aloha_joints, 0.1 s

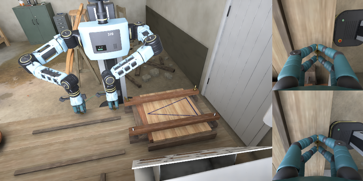R joints 66 58 -83 114 73 -83 -124, 417 -219 24, 0 0 -100, -100 -1 0, 0, tips 18 -6 129, 19 7 130, -19 7 131, -19 -7 130. L joints 92 10 -112 89 -88 69 -105, 433 -16 23, 0 0 -100, -100 6 0, 0, tips 18 6 130, 19 -7 130, -19 -7 131, -19 7 130. Torso joints 578. Base. Camera 1121 26 676, -78 11 -62, 19 98 -6
[1.601, 0.169, -1.948, 1.547, -1.534, 1.202, -1.836, 0.00, 0.018, 0.006, 0.130, 0.019, -0.007, 0.130, -0.019, -0.007, 0.131, -0.019, 0.007, 0.130, 1.159, 1.014, -1.456, 1.995, 1.272, -1.446, -2.162, 0.00, 0.018, -0.006, 0.129, 0.019, 0.007, 0.130, -0.019, 0.007, 0.131, -0.019, -0.007, 0.130, 0.578, 0.000, 0.000, 0.000]

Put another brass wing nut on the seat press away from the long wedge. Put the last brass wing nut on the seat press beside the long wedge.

[1.609, 0.174, -1.942, 1.554, -1.528, 1.208, -1.837, 0.00, 0.018, -0.019, 0.113, 0.019, 0.030, 0.101, -0.019, 0.031, 0.100, -0.019, -0.030, 0.100, 1.166, 1.018, -1.451, 2.002, 1.279, -1.455, -2.161, 0.00, 0.018, 0.017, 0.114, 0.019, -0.028, 0.102, -0.019, -0.031, 0.100, -0.019, 0.031, 0.100, 0.578, 0.000, 0.000, 0.000]
